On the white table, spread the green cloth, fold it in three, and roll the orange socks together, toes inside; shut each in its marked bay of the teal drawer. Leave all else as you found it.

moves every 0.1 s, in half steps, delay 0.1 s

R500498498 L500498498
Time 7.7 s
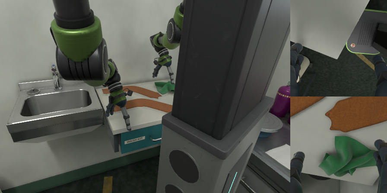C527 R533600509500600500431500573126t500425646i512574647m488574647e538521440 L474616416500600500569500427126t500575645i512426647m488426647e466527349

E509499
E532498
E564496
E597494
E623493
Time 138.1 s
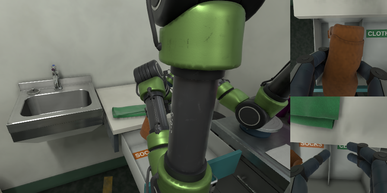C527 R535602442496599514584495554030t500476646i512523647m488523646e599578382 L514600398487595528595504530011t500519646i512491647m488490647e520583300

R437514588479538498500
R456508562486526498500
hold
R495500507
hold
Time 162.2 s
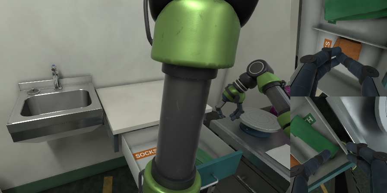C527 R598607417506599510599496490028t500476646i512522646m488522646e623580329 L541622390494587548548545425000t500505645i512496646m488496647e513582295

Lt500499500i500501500m500501500
hold
Li500501500m500501499
L502500501t500500499m500500499
Lt500501500
Lt500500499m500501500
L501500498t500498499i500502499m500502499
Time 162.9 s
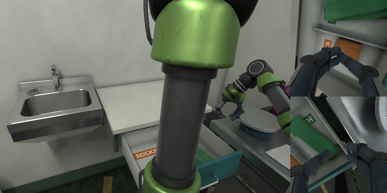C527 R598607417506599510599496490028t500476646i512522646m488522646e623580329 L541622390494587548548545425000t500505645i512496647m488496647e513582295

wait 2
L505498493
L527490462501496503500
L553482425501492507500
L572480396501490509500
L578486388500490511500
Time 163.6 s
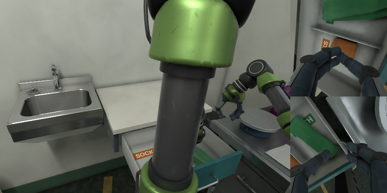C527 R598607417506599510599496490028t500476646i512522646m488522646e623580329 L545621385491587548549546426000t500505645i512496647m488496646e510581293

L576502387501490509500
L572522387499492508500
L568542392498494506500
L560560399498498506500
L545586424502506512500
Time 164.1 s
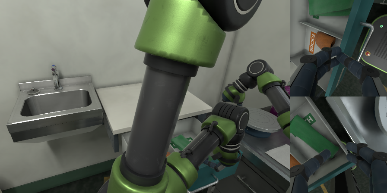C527 R598607417506599510599495490028t500476646i512522646m488522646e623580329 L561622361481586548550550429000t500505645i512496647m488496646e495579295

L528608449509514519500
L514624478516520524500
L503624497517522522500
L492594518513518516500
L481558540
